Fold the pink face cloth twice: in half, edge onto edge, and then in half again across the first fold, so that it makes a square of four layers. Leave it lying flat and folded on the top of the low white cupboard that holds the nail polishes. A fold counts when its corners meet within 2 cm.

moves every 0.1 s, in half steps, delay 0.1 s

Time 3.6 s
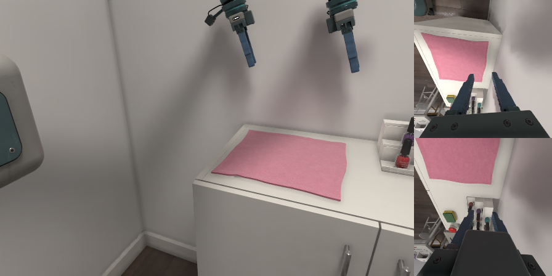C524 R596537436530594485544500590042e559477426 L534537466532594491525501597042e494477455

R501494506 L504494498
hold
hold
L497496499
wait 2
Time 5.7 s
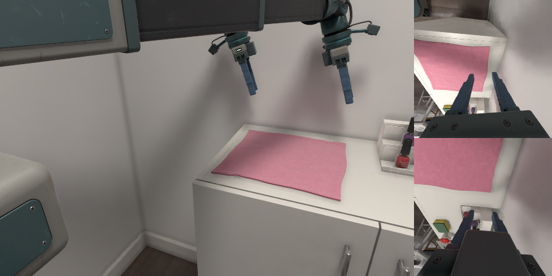C524 R596559437530594486542500591042e560498428 L536559466532594492525500597042e496498454

R497548499e504542503 L497548499e504542503
R497546499e504542503 L499546498e504542503
R497548499e504542503 L497548499e504542503
R497548499e504542503 L497548499e504542503
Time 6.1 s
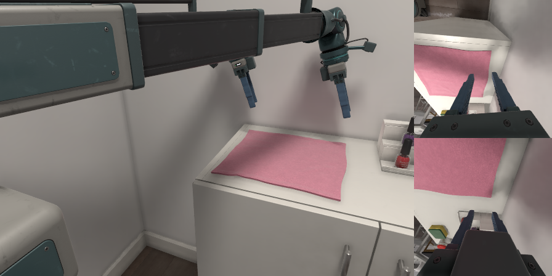C524 R596569437530594486542500591042e560508428 L536569466532594492525500597042e496508454

R497548499e504542503 L497548499e504542503
R497548499e504542503 L497548499e504542503
R497548499e504542503 L497548499e504542503
R497546499e502542504 L498546501e504542503
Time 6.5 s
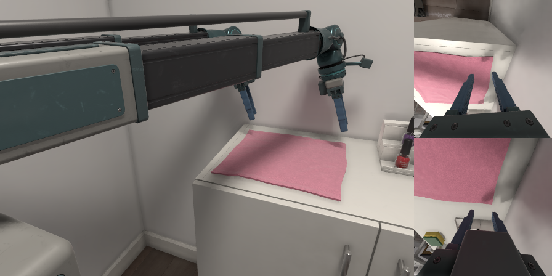C524 R596579437530594486542500591042e560518428 L536579466532594492525500597042e496518454

R497540499e500542504 L498542501e500542504
R497530499e496540506 L497532499e496540505
R499516498 L497518499
R499502498
